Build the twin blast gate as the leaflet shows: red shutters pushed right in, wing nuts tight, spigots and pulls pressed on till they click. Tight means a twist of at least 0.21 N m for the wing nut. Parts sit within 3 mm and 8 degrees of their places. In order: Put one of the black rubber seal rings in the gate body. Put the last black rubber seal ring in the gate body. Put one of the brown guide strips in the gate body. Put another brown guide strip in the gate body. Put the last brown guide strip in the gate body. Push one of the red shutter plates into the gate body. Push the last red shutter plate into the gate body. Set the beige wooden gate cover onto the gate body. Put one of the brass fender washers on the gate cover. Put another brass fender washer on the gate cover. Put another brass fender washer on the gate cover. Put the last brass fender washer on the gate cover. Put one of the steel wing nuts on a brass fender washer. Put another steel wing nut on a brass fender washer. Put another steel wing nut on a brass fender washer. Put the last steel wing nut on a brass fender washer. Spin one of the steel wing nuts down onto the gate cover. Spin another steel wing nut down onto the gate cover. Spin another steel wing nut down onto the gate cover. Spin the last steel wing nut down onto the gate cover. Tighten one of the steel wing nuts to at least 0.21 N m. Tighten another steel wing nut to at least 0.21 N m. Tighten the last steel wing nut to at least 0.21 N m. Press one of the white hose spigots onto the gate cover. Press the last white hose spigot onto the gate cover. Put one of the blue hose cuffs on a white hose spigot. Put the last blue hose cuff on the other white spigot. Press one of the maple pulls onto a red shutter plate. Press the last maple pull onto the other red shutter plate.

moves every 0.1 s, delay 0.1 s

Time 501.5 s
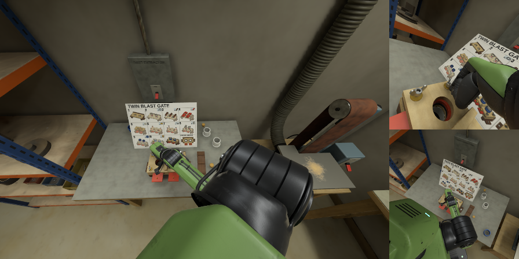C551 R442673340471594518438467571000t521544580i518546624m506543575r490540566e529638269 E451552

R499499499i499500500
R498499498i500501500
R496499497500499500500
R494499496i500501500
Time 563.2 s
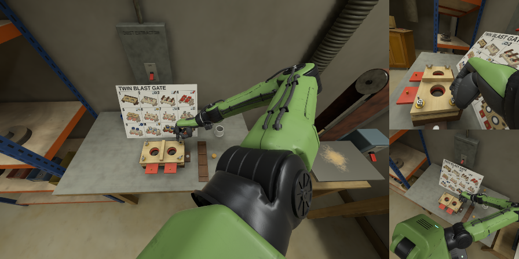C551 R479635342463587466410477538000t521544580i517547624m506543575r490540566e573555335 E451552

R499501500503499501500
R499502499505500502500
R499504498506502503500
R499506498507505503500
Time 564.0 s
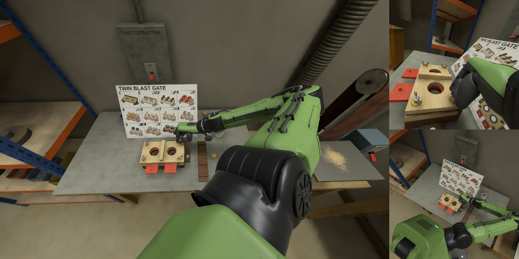C551 R478640342456588484415465540000t521544580i517547624m506543575r490540566e580567328 E451552

R499505499512499499500
R499504498511500499500
R499505497511501499500
R499504497509502499500
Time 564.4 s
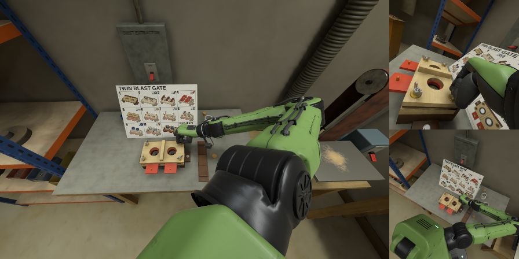C551 R478642342457590499415459533000t521544580i517547624m506543575r490540566e583574323 E451552

R499502498506502499500
R499501499
R499500500501500500500
hold
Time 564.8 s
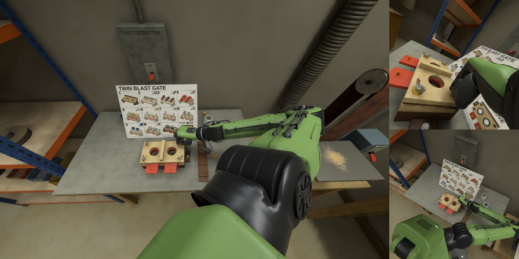C551 R478643342458590507415458532000t521544580i517547624m506543575r490540566e585579319 E451552

R500500500
hold
R500501501
R501502502
R501501504
R501500504500501499500
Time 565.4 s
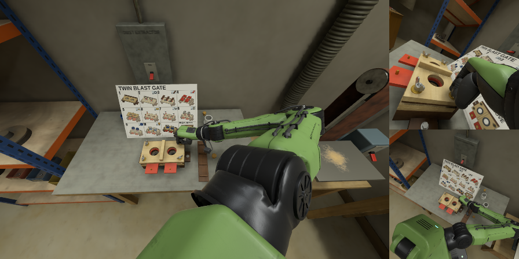C551 R478643342458590507415458532000t521544580i517547624m506543575r490540566e584579319 E451552

R502500505499502498500
R503501507498503498500i499502501
R504501509499503497500
R505501511499503497500
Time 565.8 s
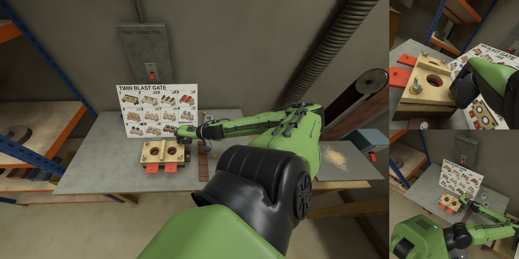C551 R479643344459591506415460534000t521544580i518546624m506543575r490540566e585578321 E451552

R505501513499503497500
R505501514499503497500
R506502515500504497500
R506502516500504498500i499501500
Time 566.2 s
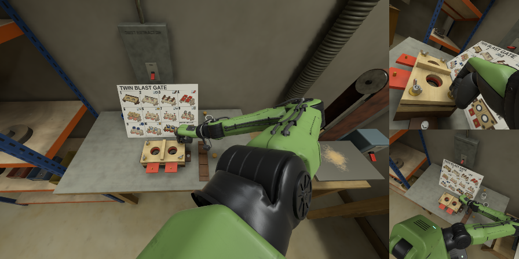C551 R480643344462593505415463537000t521544580i518547624m506543575r490540566e584575324 E451552

hold
R506502516i499501500
Ri498503501
R506502516
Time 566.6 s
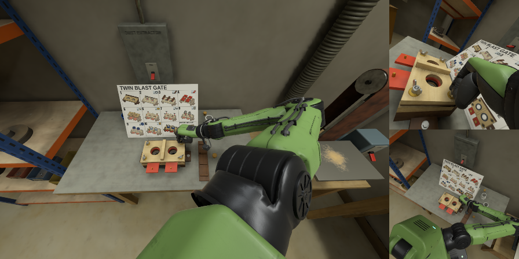C551 R480643345463593505415464538000t521544580i518548624m506543575r490540566e584574324 E451552

hold
R506502517501503498500i498500500
R506502518
R507502519501502498500
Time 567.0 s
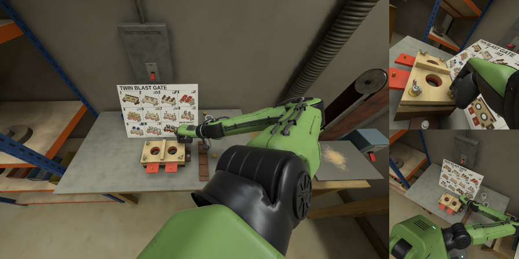C551 R480643345463593505415464539000t521544580i518549625m506543575r490540566e584574324 E451552

R508503520
hold
hold
R506503515501503500500
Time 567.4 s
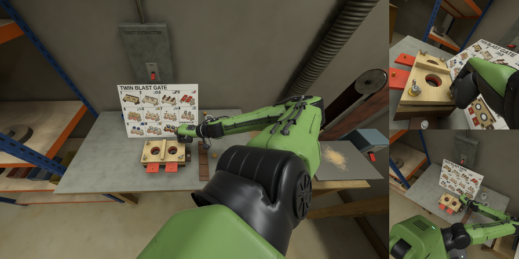C551 R480642345464593504414465538000t521544580i517548625m506543575r490540566e584573325 E451552

R504503512502503501500
R503502507502503502500
R501502503502502502500
R499501501502502502500
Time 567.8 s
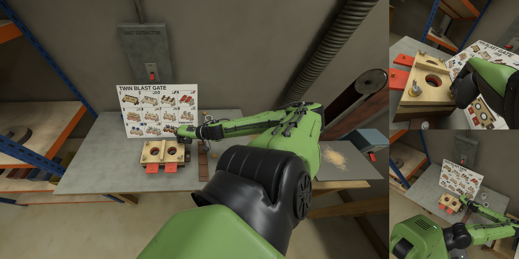C551 R479643344462592507416462540000t521544580i517549625m506543575r490540566e584577322 E451552

R498500500501501502500
R498499499i499500500
R499499500500500501500i499500500
R499500500
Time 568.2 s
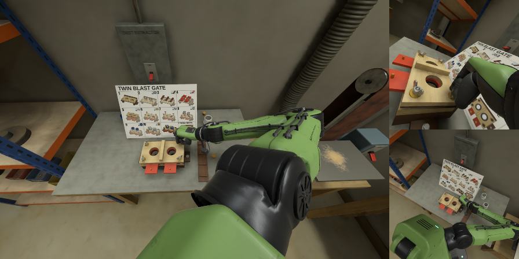C551 R478643343460591508418460540000t521544580i517548625m506543575r490540566e585581318 E451552

hold
hold
R500499500
R500494500e500495499
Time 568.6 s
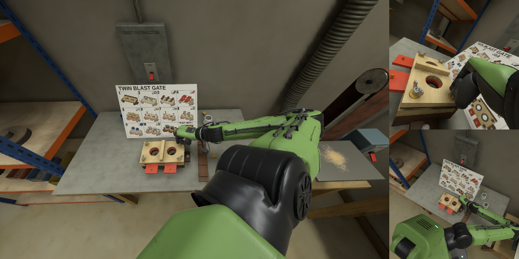C551 R478643343459591508418459540000t521544580i517548624m506543575r490540566e585581318 E451552

R500487500e500488499
R500481500e500481499
R500480500i500501500e500480499
R501484500i500501500e500485499
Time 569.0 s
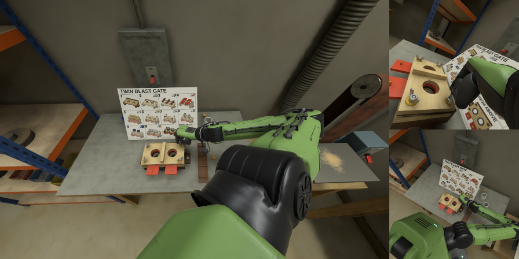C551 R478642343459591508418459540000t521544580i517548625m506543575r490540566e585582318 E451552

Ri500501500
Ri500502501
Ri500502501
hold
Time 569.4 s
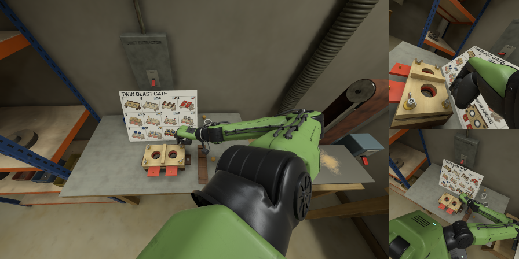C551 R478643343459591508418459540000t521544580i518547624m506543575r490540566e585581317 E451552

R499499499
B500500501
B500500509
B500500524
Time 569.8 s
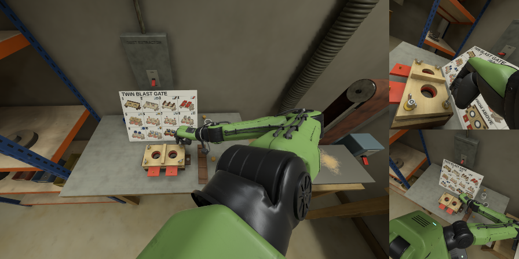C551 R478643343459591508418459540000t521544580i518548625m506543575r490540566e585581318 E451552

B500500541
B500500555
B500500564
R499499500 B500500569
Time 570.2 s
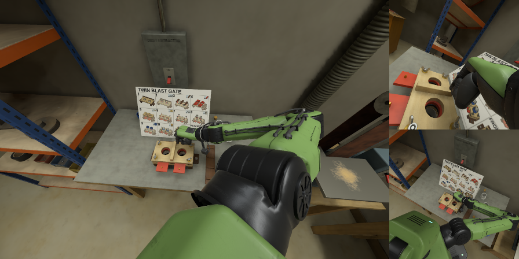C551 R478643343459591508418459540000t521544580i518548625m506543575r490540566e587581316 E451552

B500500569
B500500564
B500500554
B500500542
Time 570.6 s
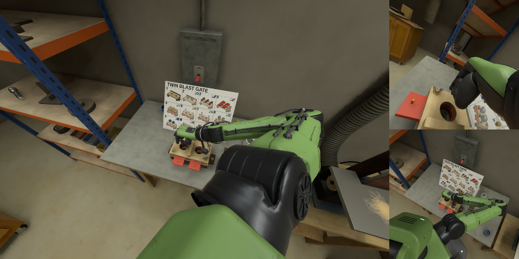C551 R478643343459591508418459540000t521544580i518548625m506543575r490540566e585581318 E451552

B500500525
B500500510
hold
hold
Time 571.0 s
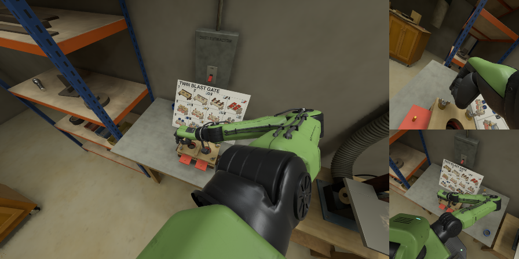C551 R478643343459591508418459540000t521544580i518548625m506543575r490540566e585581318 E451552

R500501500
hold
hold
R501500499501498499500
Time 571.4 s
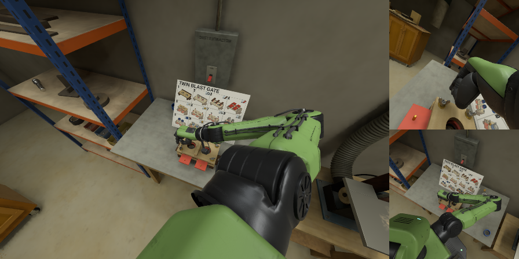C551 R478643343459591508418459540000t521544580i518548625m506543575r490540566e585581318 E451552

R502499498501495498500
R502499497501492497500
R503499497502489496500
R504500497502487496500
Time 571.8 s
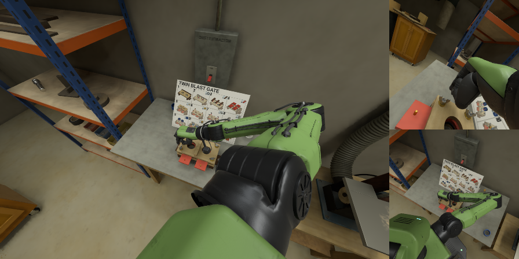C551 R479643342461592506413461532000t521544580i518548625m506543575r490540566e584577321 E451552

R504500496502486495500
R504500495503485495500
R504499495503485495500
R504499496502486495500
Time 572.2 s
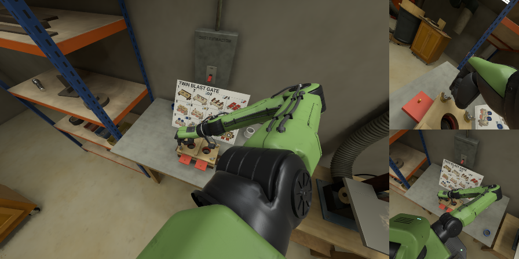C551 R481643340467594503406467511000t521544580i518548625m506543575r490540566e580566328 E451552

R503499496502486495500
R502498497503485495500
R502497497503485495500
R502497497503485495500
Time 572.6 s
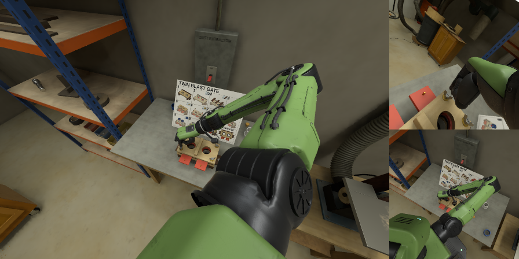C551 R482642338474596500404474489000t521544580i518548625m506543575r490540566e573556335 E451552

R501497497503485495500
R501497498503486495500
R501497498503486496500
R501497498503485496500
